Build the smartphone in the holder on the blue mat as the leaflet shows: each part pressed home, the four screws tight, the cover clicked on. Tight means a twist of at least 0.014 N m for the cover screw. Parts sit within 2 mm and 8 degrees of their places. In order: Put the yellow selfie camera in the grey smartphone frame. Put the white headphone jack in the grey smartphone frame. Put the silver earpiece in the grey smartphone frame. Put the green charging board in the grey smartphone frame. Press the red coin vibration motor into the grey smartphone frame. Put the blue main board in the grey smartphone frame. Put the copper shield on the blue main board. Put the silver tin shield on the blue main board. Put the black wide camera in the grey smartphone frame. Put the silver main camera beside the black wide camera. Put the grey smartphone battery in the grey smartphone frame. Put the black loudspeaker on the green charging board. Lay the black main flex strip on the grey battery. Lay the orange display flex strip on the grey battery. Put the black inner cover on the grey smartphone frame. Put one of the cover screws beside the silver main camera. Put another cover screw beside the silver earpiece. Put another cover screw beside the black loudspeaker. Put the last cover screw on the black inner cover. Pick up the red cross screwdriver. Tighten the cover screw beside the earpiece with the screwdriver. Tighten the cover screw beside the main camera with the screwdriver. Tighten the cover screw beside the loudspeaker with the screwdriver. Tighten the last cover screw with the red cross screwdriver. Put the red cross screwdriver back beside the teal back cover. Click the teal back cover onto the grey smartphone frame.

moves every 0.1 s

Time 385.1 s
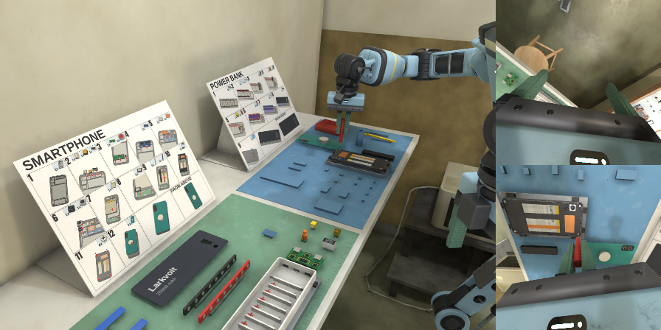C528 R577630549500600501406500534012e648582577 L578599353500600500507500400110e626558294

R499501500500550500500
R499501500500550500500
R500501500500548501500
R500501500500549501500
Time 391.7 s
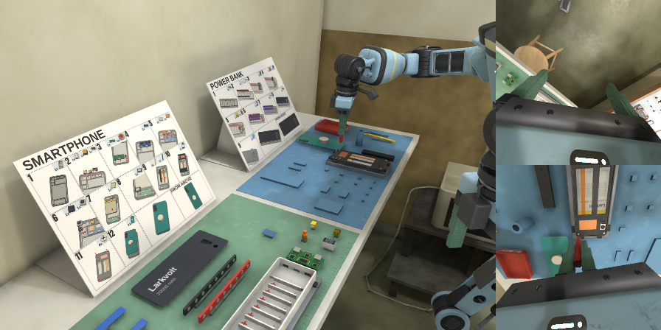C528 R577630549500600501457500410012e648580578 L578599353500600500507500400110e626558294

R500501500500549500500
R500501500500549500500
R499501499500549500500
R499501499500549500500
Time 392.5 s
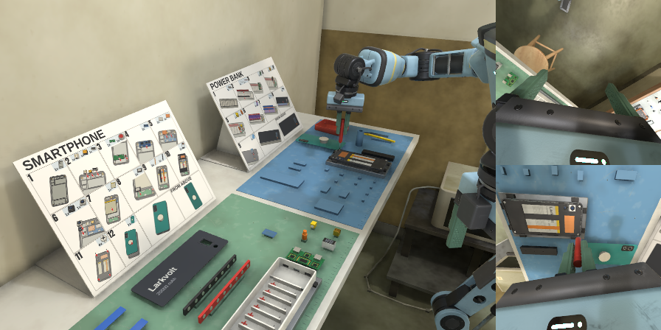C528 R577630548500600501406500535012e647583578 L578599353500600500507500400110e626558294

R500501500500549500500
R500501500500549500500
R501501500500549500500
R501501501500549500500
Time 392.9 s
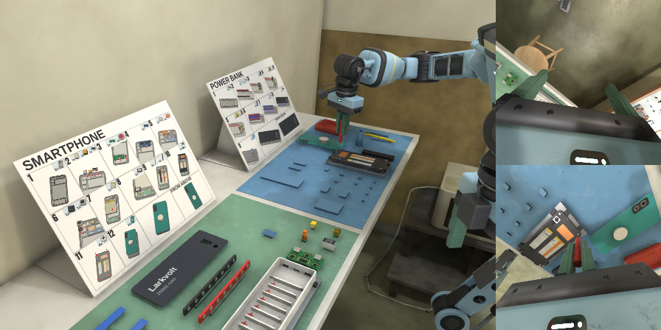C528 R577630548501600501454500589012e647584577 L578599353500600500507500400110e626558294

R501501501500549500500
R500501501500549500500
R500501500500548500500e501501499
R500501500500548500500
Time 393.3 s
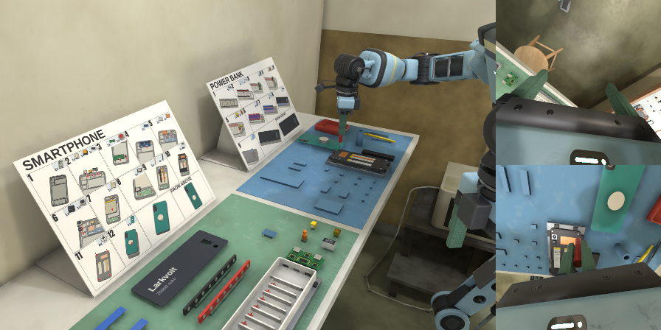C528 R577630549500600500526500596012e648585577 L578599353500600500507500400110e626558294

R500501500500549500500
R500501500500549500500
R500501500500549500500
R500500500500549500500
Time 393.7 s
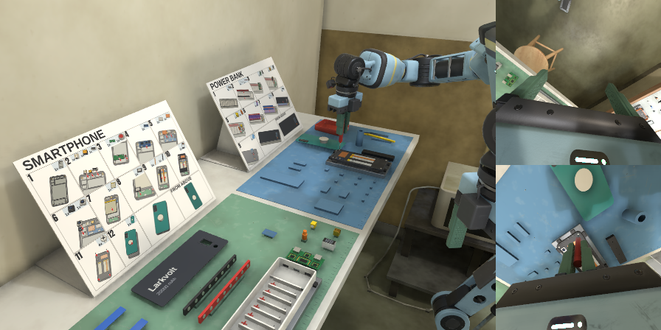C528 R577630549500600500585500553012e648587576 L578599353500600500507500400110e626558294

R500501500500549500500
R500501500500549500500
R500500500500548500500
R500501500500548500500
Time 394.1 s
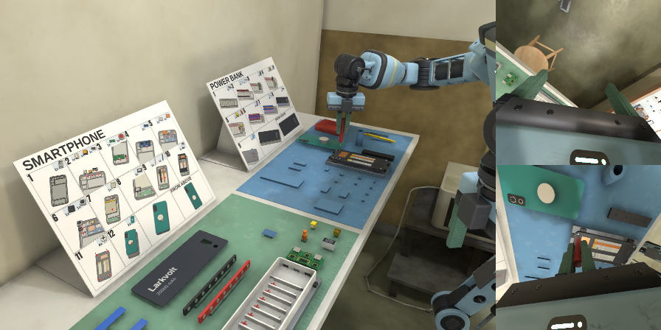C528 R577630549500600500599500483012e648590575 L578599353500600500507500400110e626558294

R500501500500549500500
R500501500500545500500
R500501500500529500500
hold
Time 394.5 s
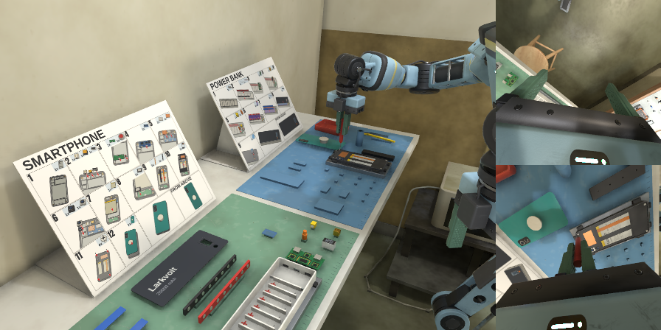C528 R577630549500600500571500429012e648592574 L578599353500600500507500400110e626558294

hold
R500501500500500500500
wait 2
R500500500
R500499500
hold
R499499500500496500500
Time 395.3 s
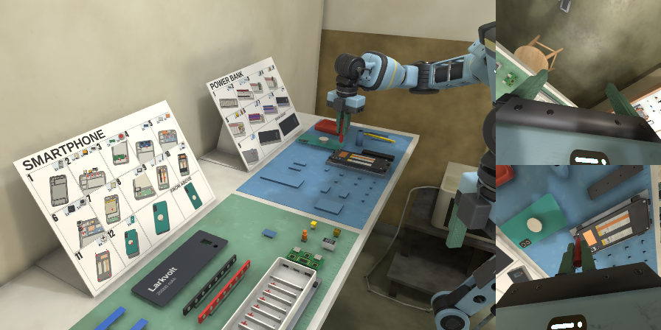C528 R577630549500600500570500429012e648592574 L578599353500600500507500400110e626558294

R499499500500478500500
R500499500500458500500
R500499500500449500500
R500500500500448500500
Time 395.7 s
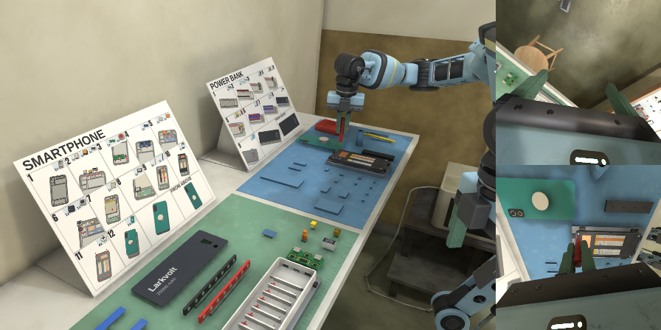C528 R577629548500600500598500482012e648590575 L578599353500600500507500400110e626558294

R500500500500448500500
R500500500500448500500
R500500500500448500500
R500500501500448500500
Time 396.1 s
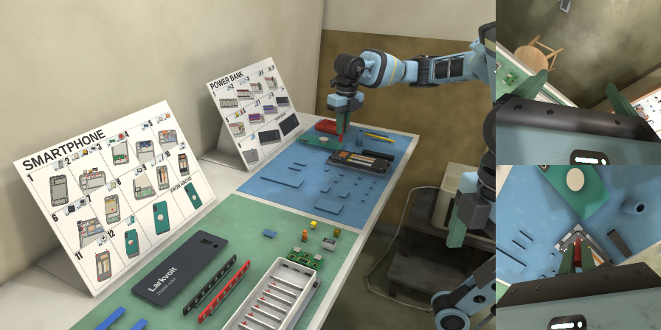C528 R577629548500600500582500557012e648587576 L578599353500600500507500400110e626558294

R500500501500447500500
R500500500500447500500
R500500499500447500500
R500500499500448500500
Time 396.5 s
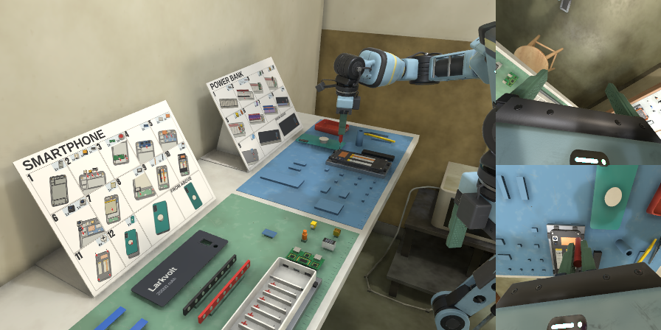C528 R577630548501600500517500599012e648585576 L578599353500600500507500400110e626558294

R500499500500448500500
R500500500500447500500
R500500500500447500500
R500500500500447500500
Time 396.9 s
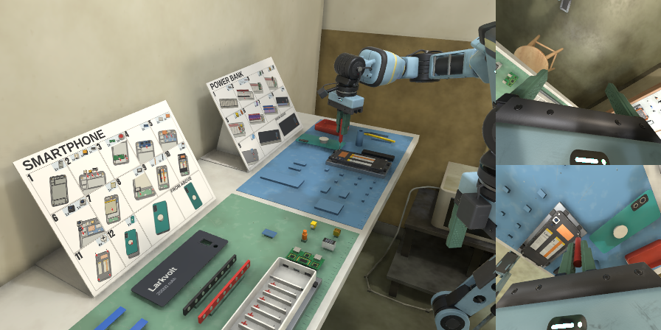C528 R577629549500600501442499581012e648584577 L578599353500600500507500400110e626558294

R500499500499448500500
R500500500499447499500
R500500501500448500500
R500500500500448500500
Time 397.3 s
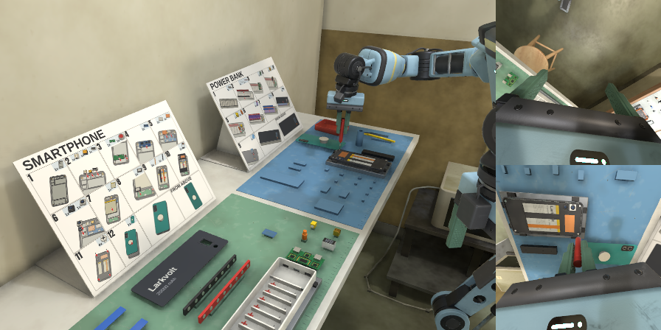C528 R577629549500600500401500515012e648582578 L578599353500600500507500400110e626558294

R500500500500447500500
R500500500500447500500
R500500500500447500500
R500500500500448500500
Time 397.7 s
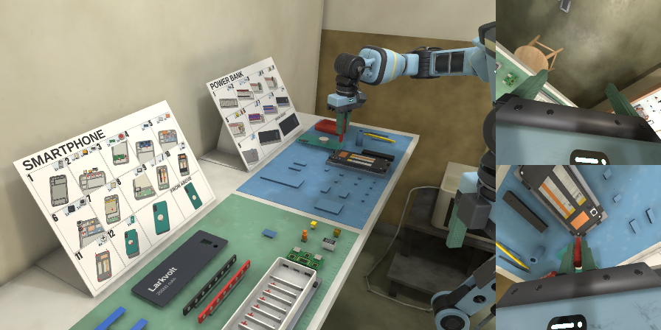C528 R577629549500600500420500440012e648581578 L578599353500600500507500400110e626558294

R500500500500448500500
R501500500500448500500
R501500500500447500500
R500500500501451500500
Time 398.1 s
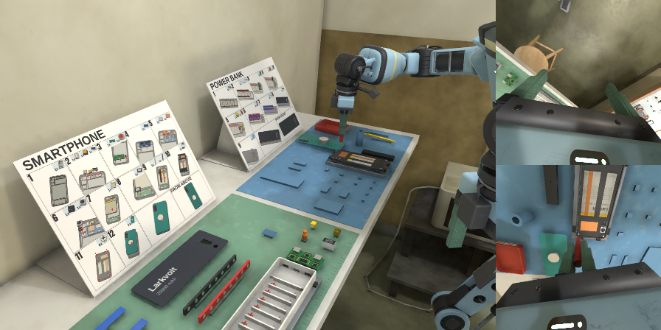C528 R577629549499600500486500401012e648580578 L578599353500600500507500400110e626558294

R499500500501470500500
R499499500500489500500
hold
R500500500
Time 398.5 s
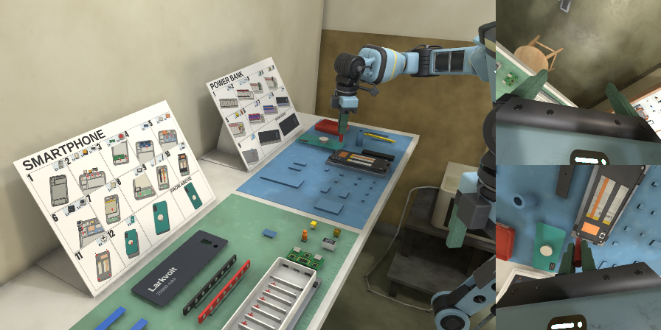C528 R577629549499600500504500400012e648579578 L578599353500600500507500400110e626558294

R500500500500500500509
R500501500
R500502500
R501503500
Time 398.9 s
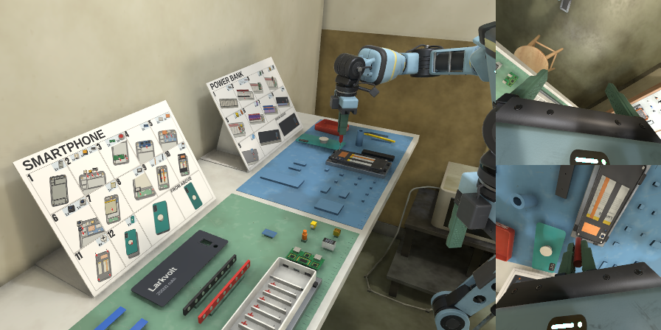C528 R577630549499600500504500400012e648579578 L578599353500600500507500400110e626558294

R501502500500503500500
R500502499500521500500
R500502499500539500500
R500501500500547500500e499500500
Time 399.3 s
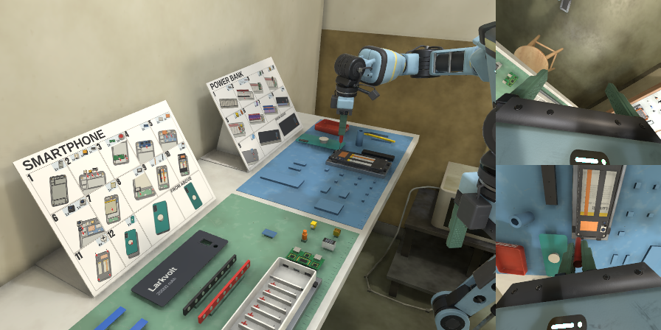C528 R577630549499600501466501406012e648580578 L578599353500600500507500400110e626558294

R500501500500550500500
R500501500500549500500
R500501500499549500500
R500501500499549500500
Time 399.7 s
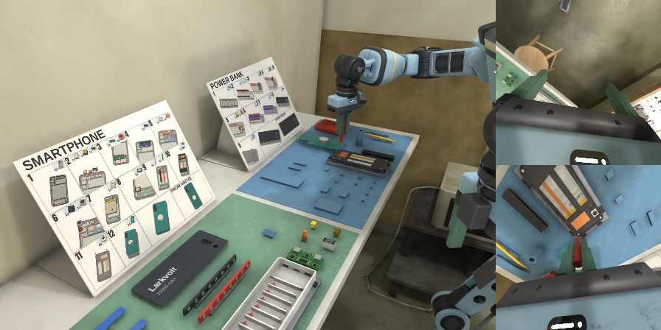C528 R577630549500600500411500454012e648581578 L578599353500600500507500400110e626558294

R500501500500549500500
R500501500500550500500
R500501500500546500500
R500501500500528500500
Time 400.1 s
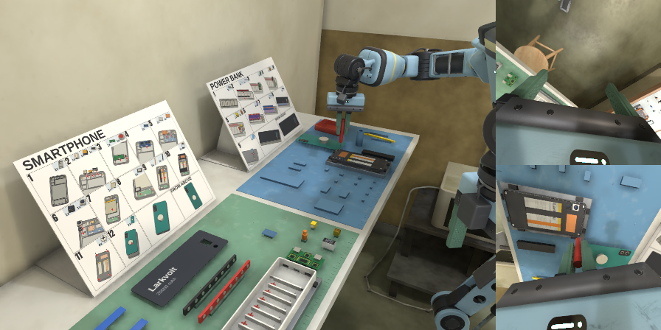C528 R577630549500600500402500520012e648582578 L578599353500600500507500400110e626558294

R500501500501510500500
hold
hold
R500501500500499500506
hold
hold
R500502500
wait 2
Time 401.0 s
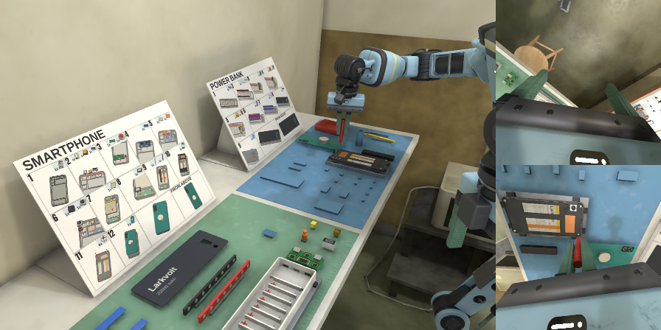C528 R577630548500600501403500524012e648582577 L578599353500600500507500400110e626558294

R500502500500516500500
R500502500500532500500
R500502500500538500500
R499502501500538500500
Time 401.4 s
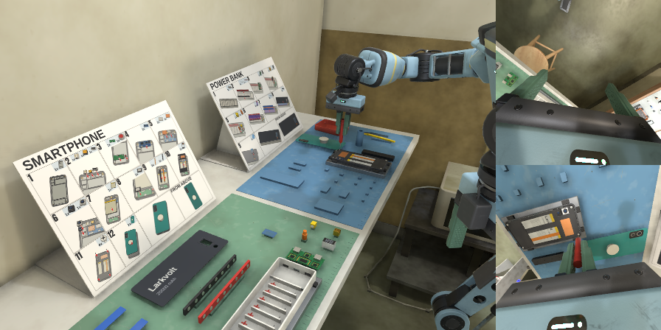C528 R577630548500600501419500559012e648583577 L578599353500600500507500400110e626558294

R499502501500538500500
R500502501500538500500
R500502501500538501500
R500502501500539501500
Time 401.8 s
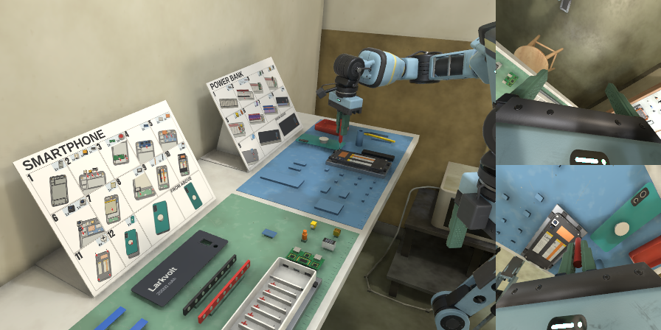C528 R577630549500600500464500593012e648585577 L578599353500600500507500400110e626558294

R500502500500539500500e500500500
R500502500500538500500
R500502500500538500500
R500502500500536500500
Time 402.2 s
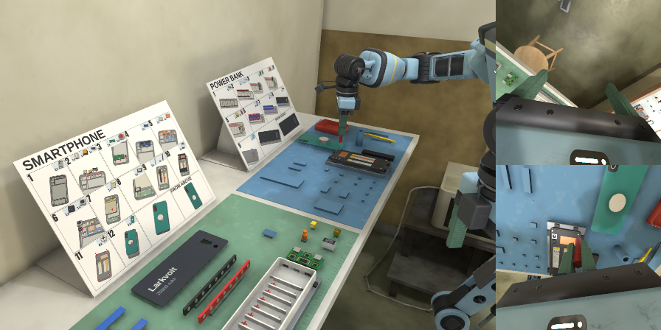C528 R577630549500600500521500598012e648585577 L578599353500600500507500400110e626558294

R500502500500523500500
hold
hold
hold
R500502500500499499504
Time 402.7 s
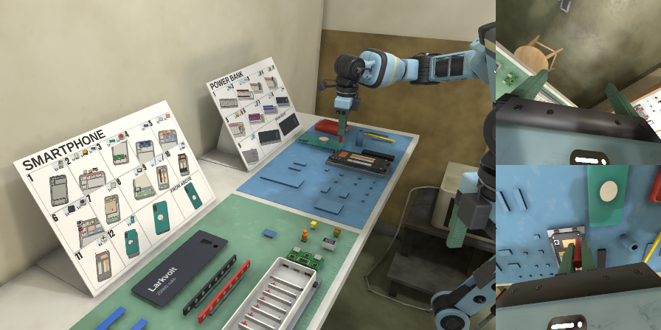C528 R577630548500600500541500591012e648586576 L578599353500600500507500400110e626558294

hold
R500503500
hold
hold
R500503500500509500500
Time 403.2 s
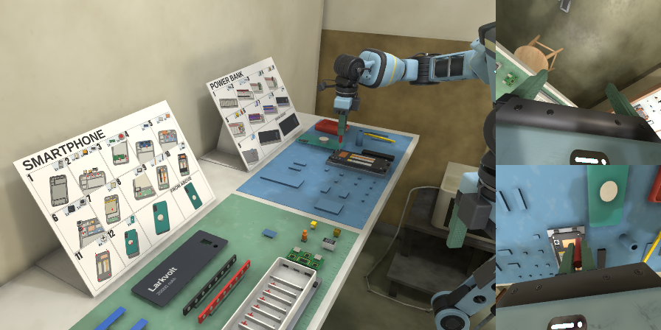C528 R577630548500600500542500591012e648586576 L578599353500600500507500400110e626558294

R500503500500519500500
R500503500500523500500
R500503500500522500500
R500503500500523500500
